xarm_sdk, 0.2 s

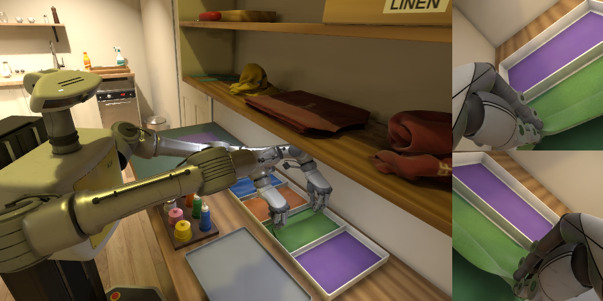R 656 123 55, 5 -9 -99, 61 -79 10, 0, tips 17 42 135, 25 56 135, 8 55 136, -11 47 60. L 820 219 58, 6 -8 -100, -56 82 -10, 0, tips 18 -45 135, 27 -56 136, 6 -54 135, -11 -47 60. Base. Camera 483 -557 699, -2 89 -46, 100 3 2
right.set_servo_cartesian([656.3, 123.1, 55.4, 174.2, 0.6, 37.8])
right.set_gripper_position(0)
right.move_thumb(17.1, 42.0, 135.0)
right.move_index(25.0, 56.1, 135.4)
right.move_middle(7.6, 55.1, 136.3)
right.move_ring(-10.8, 47.1, 60.2)
left.set_servo_cartesian([820.5, 219.4, 58.3, -174.4, 0.0, -145.4])
left.set_gripper_position(0)
left.move_thumb(17.5, -45.0, 135.4)
left.move_index(26.6, -56.0, 136.2)
left.move_middle(6.1, -54.5, 135.2)
left.move_ring(-10.8, -46.7, 60.5)
base.move(0.0, 0.0, 0.0)

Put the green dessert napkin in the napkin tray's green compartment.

right.set_servo_cartesian([655.2, 127.2, 49.6, 175.5, 0.1, 37.8])
right.set_gripper_position(1)
right.move_thumb(19.1, 62.7, 127.1)
right.move_index(22.9, 46.9, 131.6)
right.move_middle(5.8, 43.8, 130.4)
left.set_servo_cartesian([818.3, 223.5, 51.6, -175.8, 0.0, -145.4])
left.move_thumb(20.0, -66.2, 126.8)
left.move_index(23.1, -45.1, 131.9)
left.move_middle(5.9, -46.4, 131.2)
left.move_ring(-10.8, -46.8, 60.5)
base.move(0.2, -0.2, 0.0)
